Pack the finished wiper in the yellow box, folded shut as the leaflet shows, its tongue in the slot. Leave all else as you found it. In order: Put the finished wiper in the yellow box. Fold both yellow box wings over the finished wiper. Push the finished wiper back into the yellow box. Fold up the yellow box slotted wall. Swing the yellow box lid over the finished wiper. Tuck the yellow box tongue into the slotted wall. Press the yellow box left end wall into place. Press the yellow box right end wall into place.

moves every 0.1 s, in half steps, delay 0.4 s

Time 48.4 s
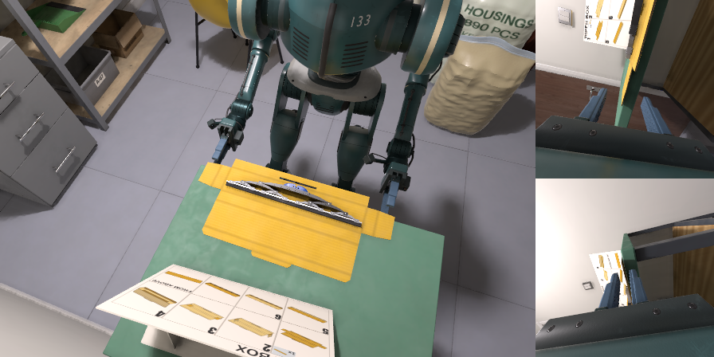C561 R451717386469500405500600500018e489684503 L574717346468499405499600500060e612685462

L500500500500500500496
hold
L500500500500500500496
hold
L500500500500500500496
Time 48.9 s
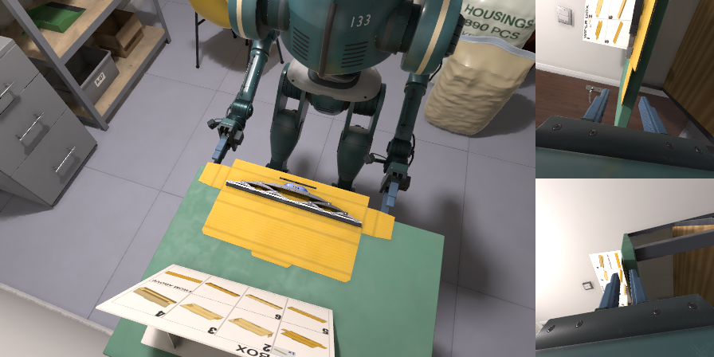C561 R451717386469500405500600500018e489684503 L574717346468500405499600501052e612684462

hold
L500500500500500500496
hold
L500500500500500500496
hold
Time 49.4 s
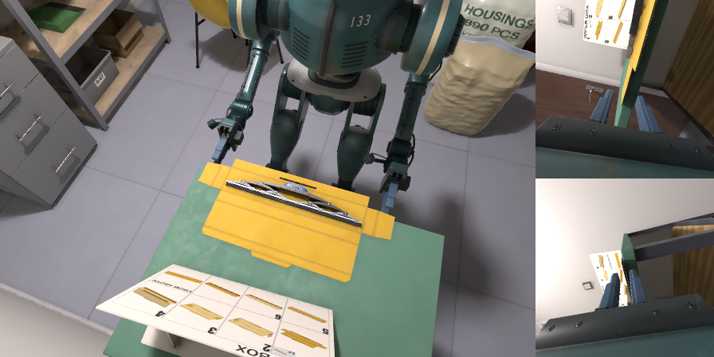C561 R451717386469500405500600500018e489684503 L574717346468500405499600500040e612684462

L500500500500500500496
hold
L500500500500500500496
hold
L500500500500500500496
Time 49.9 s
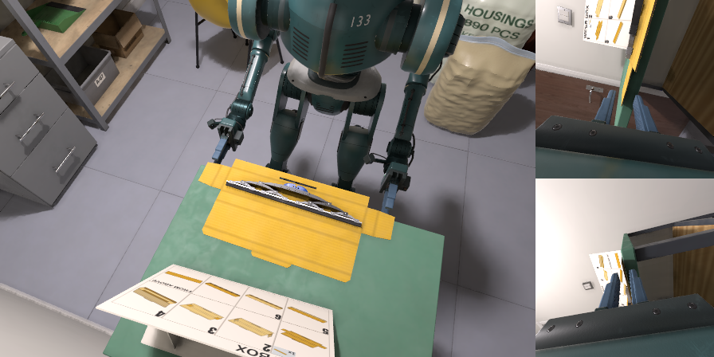C561 R451717386469500405500600500018e489684503 L574717346468500405499600500032e612684462

R498500499500500500496 L500500500500500500493
R497500497 L499500497500500500494
R497500492 L498500495
R497500492 L498502495
R497500492 L498502495
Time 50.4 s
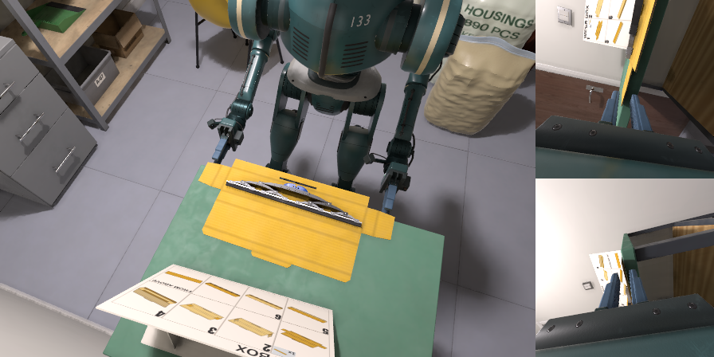C561 R451717386469500405500600500018e489684503 L574717346468500405499600500020e612684462

R497502492 L499500493
R497502492 L497498492
R497500492 L498500495
R497500492 L498500495
R497500492 L498500495501500498500
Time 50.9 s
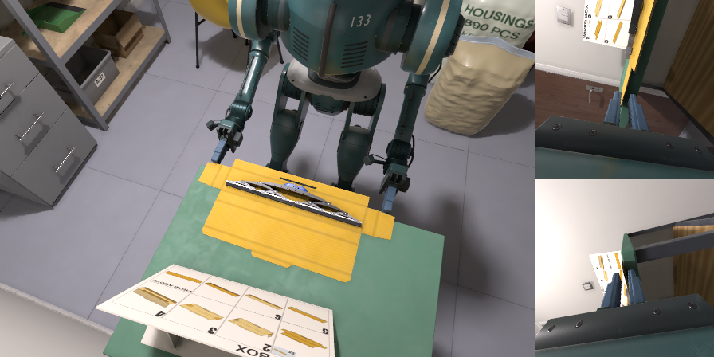C561 R450717385469500405500600500014e489685502 L574717345468500405499600500014e611685462

R496500494 L498500495
hold
hold
R500500500
hold
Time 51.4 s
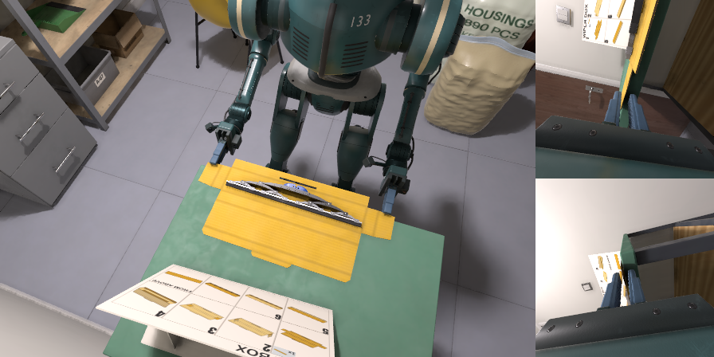C561 R449717383469500405500600500014e488687501 L573717343468500405499600501014e611686460

hold
L501500498
R500500500500500500495 L500500496500500500495
hold
R500500500500500500497 L500500500500500500495
L500500500
R500500500500500500497
hold
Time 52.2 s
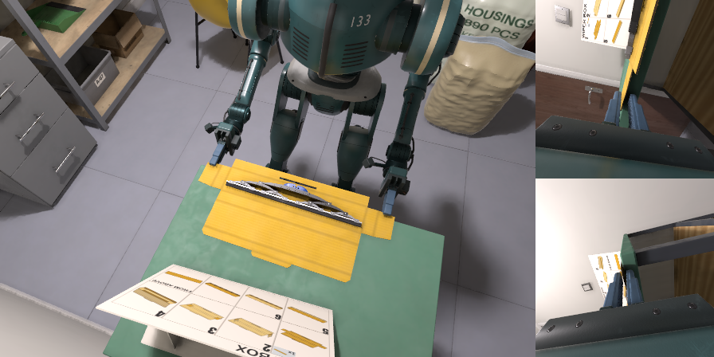C561 R449717382469500405500600500008e488687500 L573717342468500405500600501014e611687460

L500500500500500500497
hold
L500500500500500500497
hold
hold
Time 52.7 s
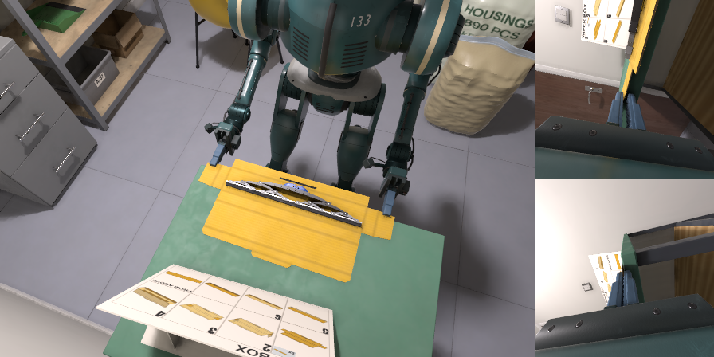C561 R449717382469500405500600500001e488687500 L573717342468500405500600501008e611687460

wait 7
R500498500502500505500 L500498500500500496500
R500494500504500511500 L500494500497500488500
R500492500506500516500 L500490500495500482500
R502490501506500520500 L500488500492500479500
R502488501508500526500 L497488501491500476500
R503486499508500526500e519498498 L497486501490500473500
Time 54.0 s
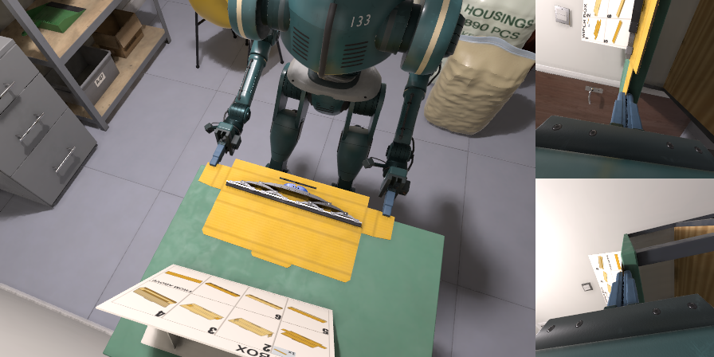C561 R449717382469500405498600500001e488687500 L573717342468501405500600500001e611687460

R503486497508500526500 L497486501490500473500
R505486498509500528500 L495488502490500473500
R505486498509500528500 L495488502492500474500
R505486498508500526500 L493486501492500474500
R507486499508500526500 L492486503490500473500
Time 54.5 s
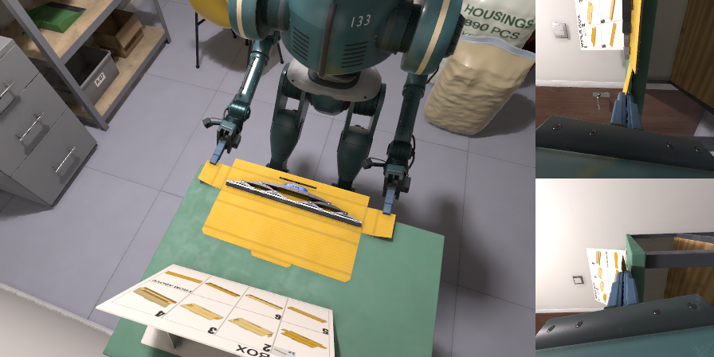C561 R449714382470500405479598507001e491687500 L573714342468501405520598494001e610686461

R507488499507500528500 L492488503490500473500
R508488497507500528500 L492488503490500473500
R508490497508500526500 L493488501490500473500
R510490498508500526500 L492490503492500474500
R510490498508500526500 L492490503492500474500
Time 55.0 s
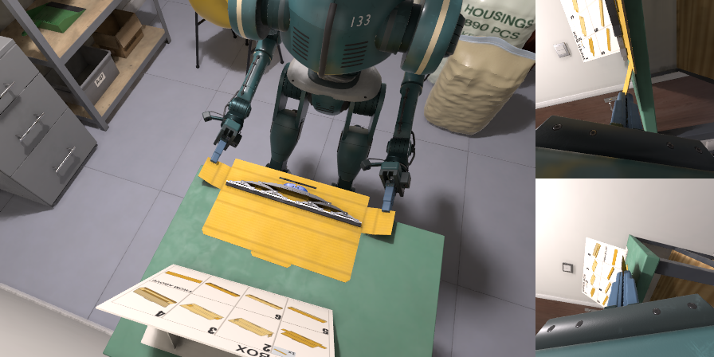C561 R450711382470501405456589515001e494686500 L572711342468501405544589486001e607685463

R510490498507500523500 L492492503493500477500
R508492497507500519500 L492494503493500481500
R505496498504500511500 L495496502496500489500
hold
hold
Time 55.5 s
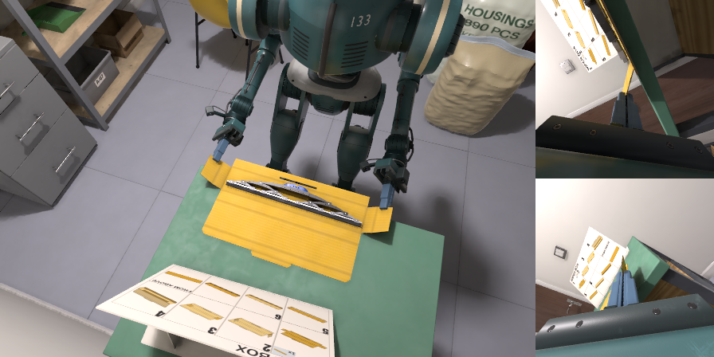C561 R452708381469500405436574521001e497685500 L570708343469501405564574480001e604685465

hold
hold
R499502497 L499500497 B499500500
R499502493 L498500495 B497500500
R498502490 L495500491 B495500500
R497500488 L494500489 B494500500
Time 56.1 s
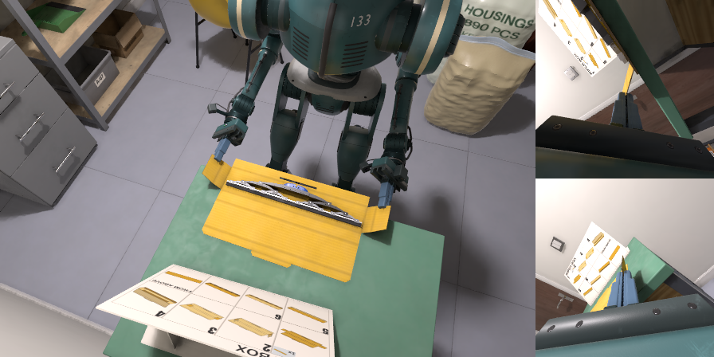C561 R453707381469501405429567523001e499685500 L569707343469501405570567477001e603685466

R494500484500500500500 L494500484 B492500500
R494500480 L493500481 B490500500
R493500477 L492500479 B488500500
R494500475 L491500476 B487500500
R492500474 L490500473 B486500500
